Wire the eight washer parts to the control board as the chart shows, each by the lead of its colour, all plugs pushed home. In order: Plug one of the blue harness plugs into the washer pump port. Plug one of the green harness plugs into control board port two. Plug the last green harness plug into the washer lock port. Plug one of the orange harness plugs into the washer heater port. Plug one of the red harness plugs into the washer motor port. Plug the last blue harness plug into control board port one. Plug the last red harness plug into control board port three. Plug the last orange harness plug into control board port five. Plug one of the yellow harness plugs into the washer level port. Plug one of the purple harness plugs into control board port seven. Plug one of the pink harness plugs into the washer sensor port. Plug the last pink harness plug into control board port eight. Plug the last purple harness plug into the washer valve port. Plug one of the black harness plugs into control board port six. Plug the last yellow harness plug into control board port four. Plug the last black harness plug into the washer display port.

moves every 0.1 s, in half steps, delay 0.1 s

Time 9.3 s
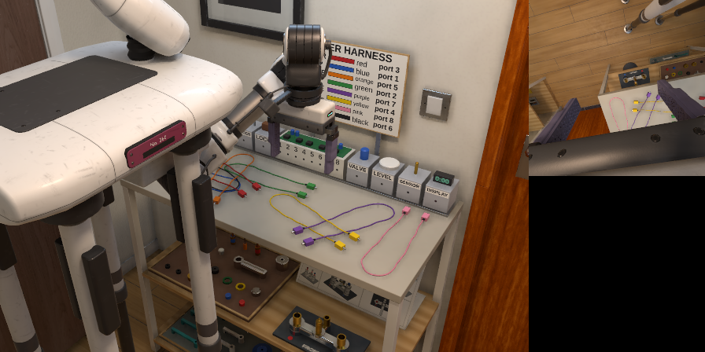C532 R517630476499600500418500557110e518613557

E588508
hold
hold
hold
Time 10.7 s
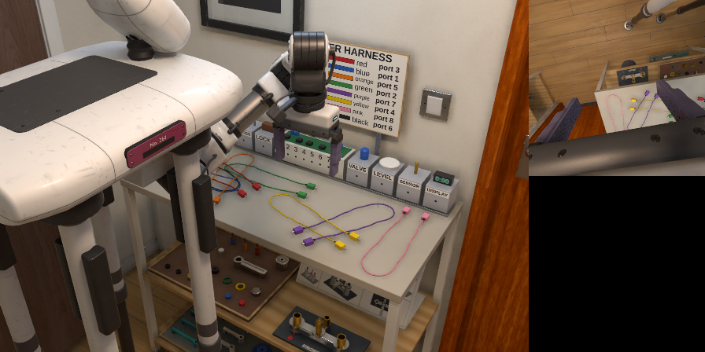C532 R522637482501600502413500550093e516617564

R557576575511472495464
R560582583511470495500
R560578590511472495500e453514566
R556572595509472496500e447508564
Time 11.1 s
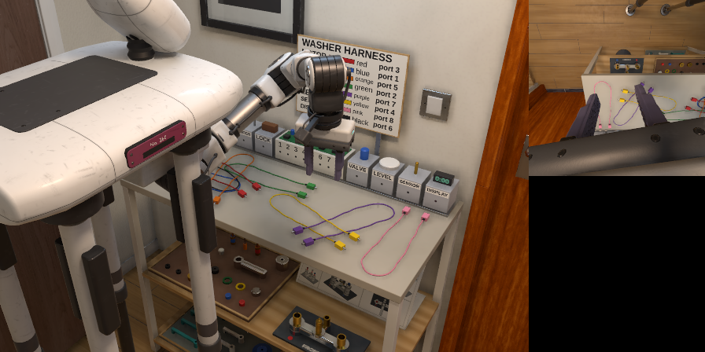C532 R533653497502599510405499531049e511623577

R549566602511474498500
R544566606509478499500
R537564613509480499500e437510556
R530560618508482497500e427502553
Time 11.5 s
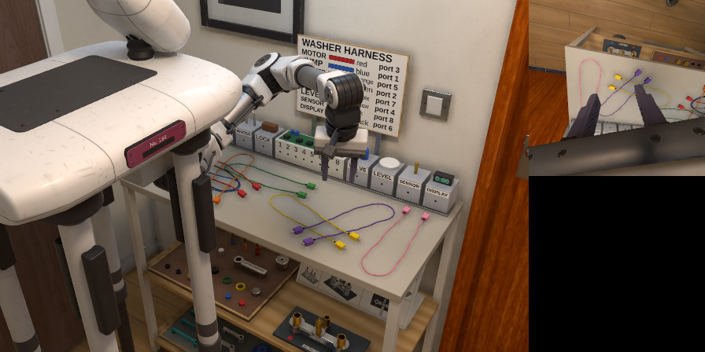C532 R544667518501599517401499515049e500627589

R520554620508482497500e431516552
R512554620506484498500
R508554621507484500500
R502550623507484500500e434522538
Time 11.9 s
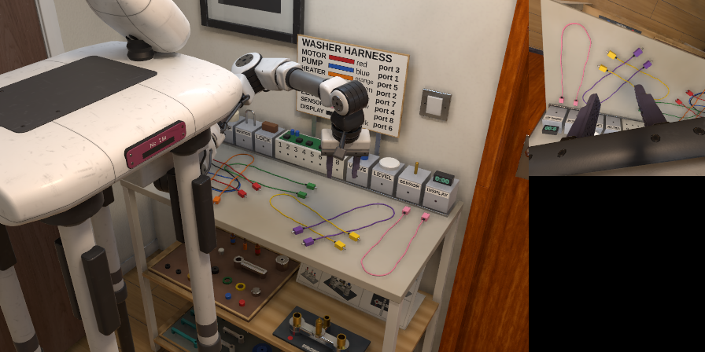C532 R547678543500598521400500502049e487632599

R496544624507486500500e423494529
R486544628507486500500e419496527
R475542626507486500500e419508527
R466544623504486499500
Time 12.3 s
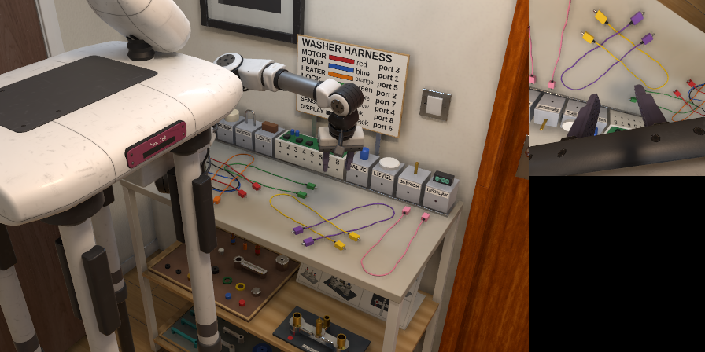C532 R547687565498597525400500493049e475632604

R458540619504488499500
R450540617506488501500
R442540613506488501500
R437538609506488501500
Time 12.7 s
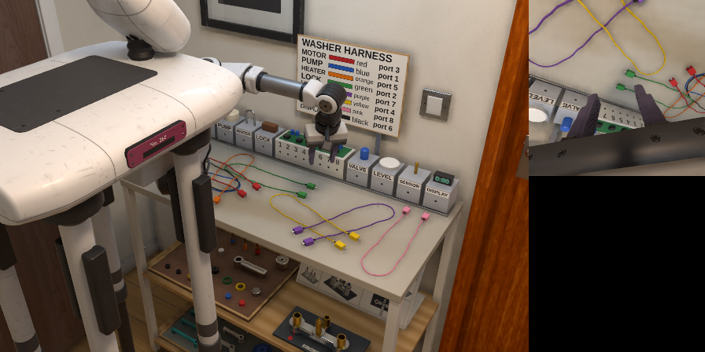C532 R537696593495596528401500483049e453638609

R437534602506490501500
R441528591506490501500
R453522576503492501500
R462520561503494501500
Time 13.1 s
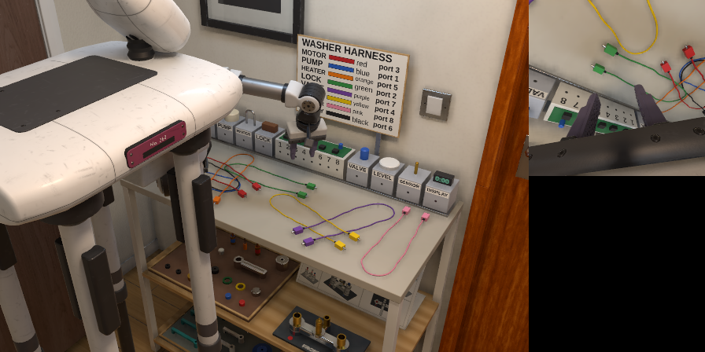C532 R526703611492595531403500476049e442640610

R473516543503496501500
R482510527
R494504512
R498502504
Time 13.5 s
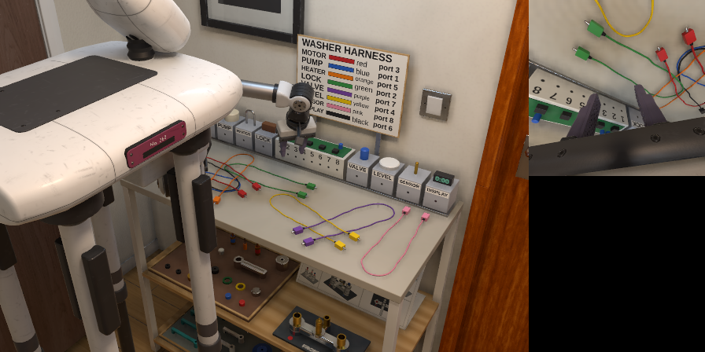C532 R520706621491594532404500473049e435642609

hold
hold
R491500501499490498480
R480502506496480498500
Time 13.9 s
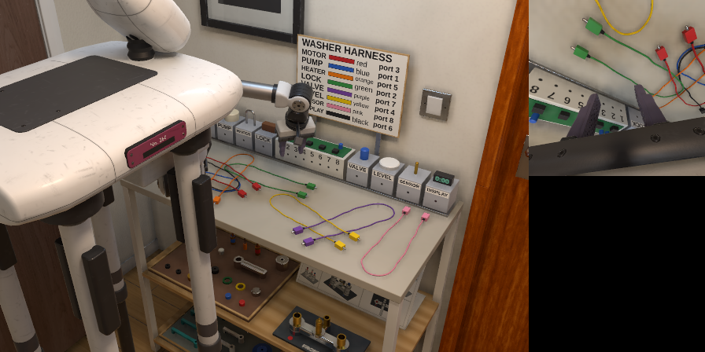C532 R519706622491594532404500471049e435642609

R465506512493464497500
R451508517491450497500e469518497
R437510521488434494500
R429510524486424490500
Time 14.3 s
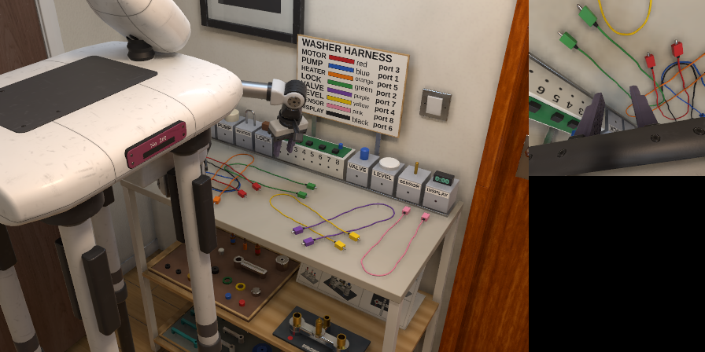C532 R510708625485596521419500441029e429645608

R424510523486420487500
R425512522490420485500
R425512525493420486500
R426514527494420485500
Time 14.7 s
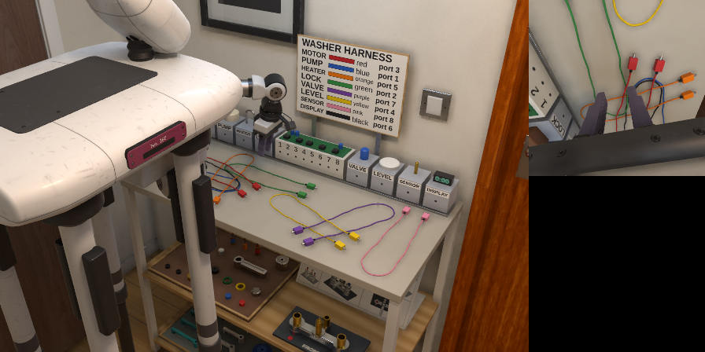C532 R495710630487599505464500407029e415649605

R427514528496418483500
R429514527499418484500
R429512527501420484500
R429510527506420484500e425522452
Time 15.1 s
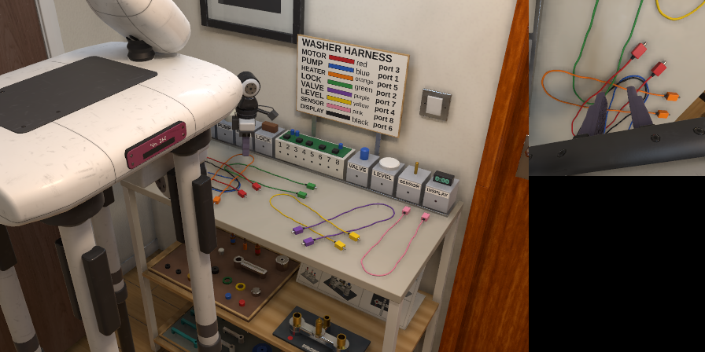C532 R481713636498600499520500402029e400653597

R426510527507420483500e428528448
R426512527509420484500
R426512527510420486500
R427512528512420489500
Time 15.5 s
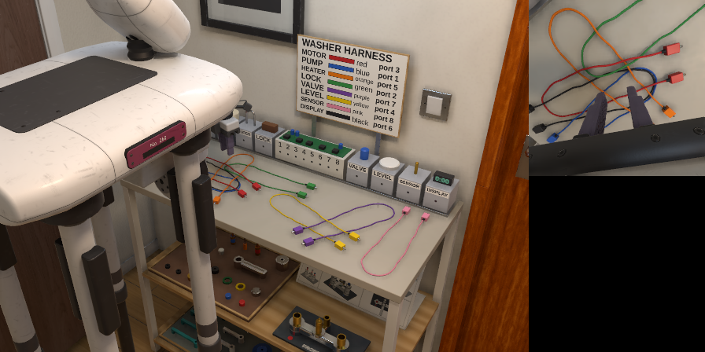C532 R465715642508599507570499429029e386658586

R427510528513420491500
R429510527514420493500
R429510527517420496500
R427512528518420498500
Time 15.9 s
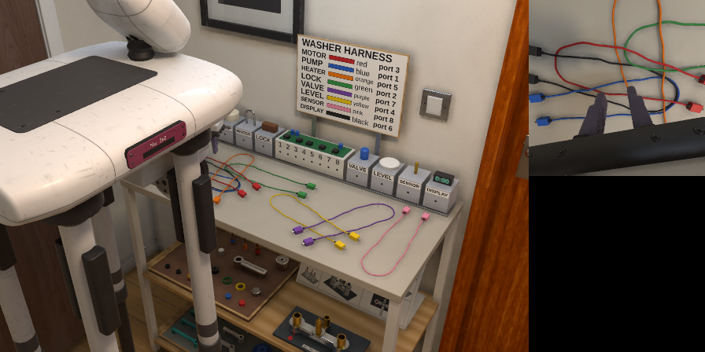C532 R450717648505598521598500478029e378659577

R426510527517420500500
R428510526518418502500e490506485
R429510527518418505500
R427512528516420506500
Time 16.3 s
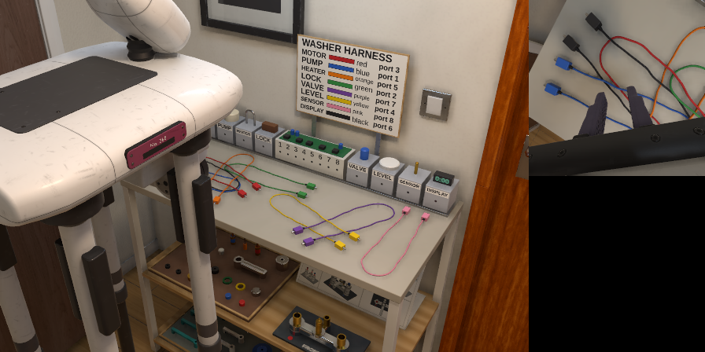C532 R435719654489594532594500534029e375659573

R427514528514422510500
R431518526512424511500
R441522524510434510500
R452526518508446509500
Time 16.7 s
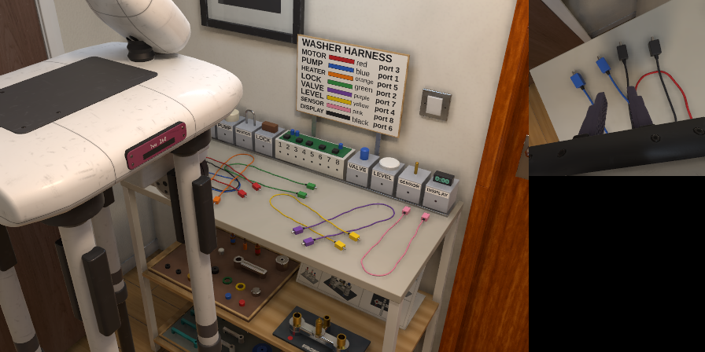C532 R422722658469591529568500573029e377660576

R467522513506462508500
R480516506503476505500
R492508503
hold
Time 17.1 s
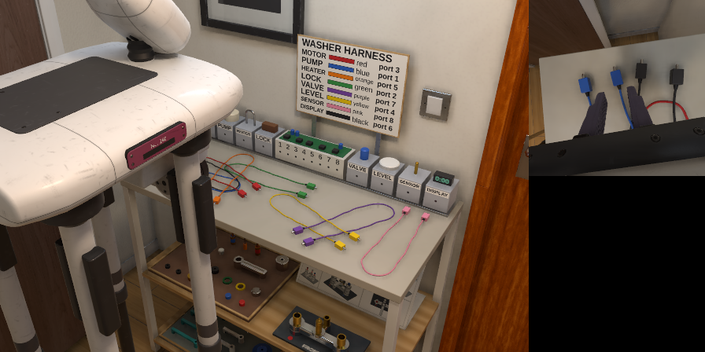C532 R416726661459588523548499588029e380662580

hold
hold
R497506502500498500500
R493514505
R488526508500498500500
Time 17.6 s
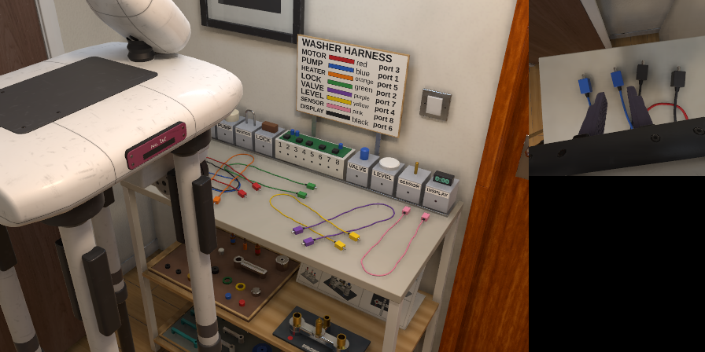C532 R415727661459588523547499588029e381663580

R484534511498498501500
R479540515500496500500
R480538516501496502500
R485530510501496502500
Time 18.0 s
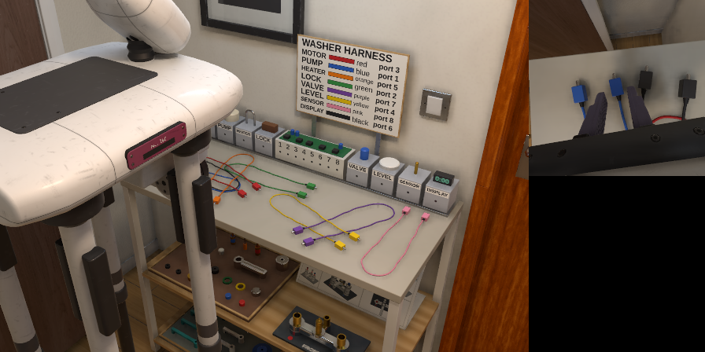C532 R411735664458588522545500589029e381667581

R492520506500498500500
hold
hold
R498500501
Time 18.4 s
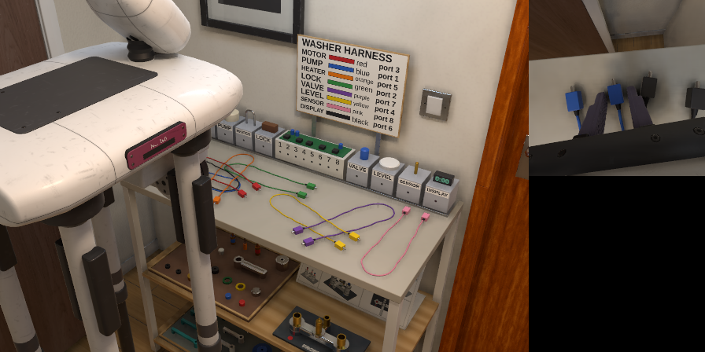C532 R410737664458588521544500590029e382668581

R498500501500500500470
hold
hold
hold
hold
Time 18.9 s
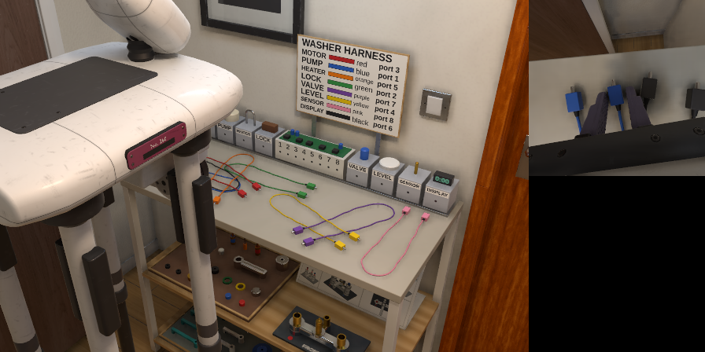C532 R410737665458588521544500590017e382668581

hold
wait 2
R502492499
R504480502
R506462505
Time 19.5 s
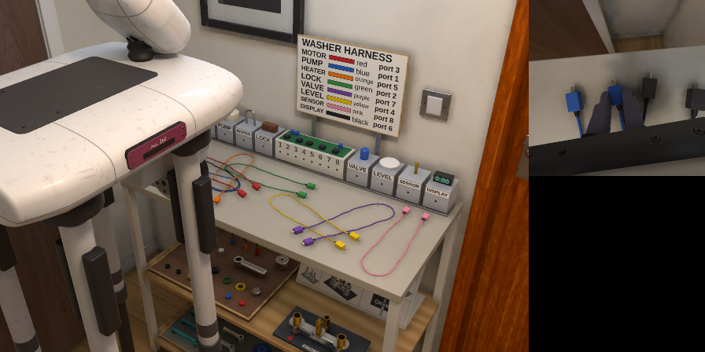C532 R410737664458588521544500590016e382668581

R510448508500504500500
R521444512500516500500
R531450520500528500500
R546466529500546500500
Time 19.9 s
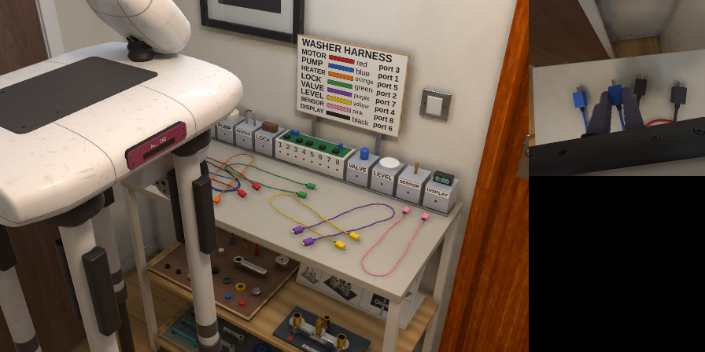C532 R413726667459588524551500586016e382662582

R555480535501560502500
R563492539501572502500
R567498541502576499500
R568500543502578499500
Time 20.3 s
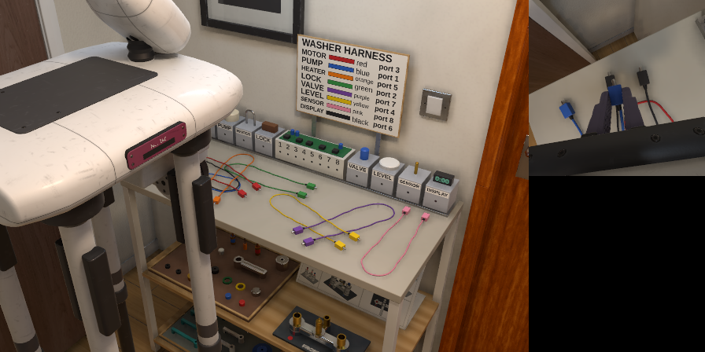C532 R423722673470588538578500562016e383660583

R568500543502578499500
R568500543502580499500
R570500542502578499500
R568498543502578499500
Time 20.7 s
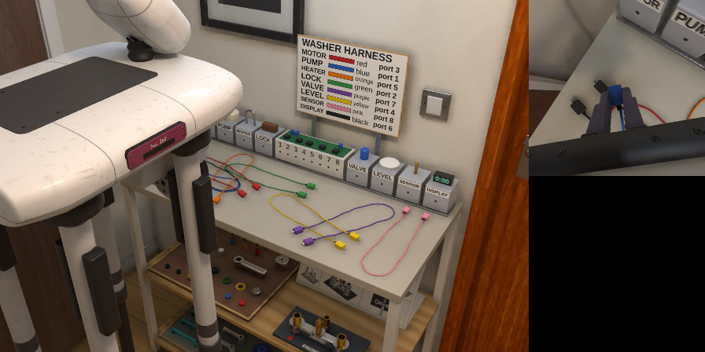C532 R438722682494587548599500512017e384661584

R564498541502576499500
R557506536502566499500
R548516530502554499500
R536526524502538499500
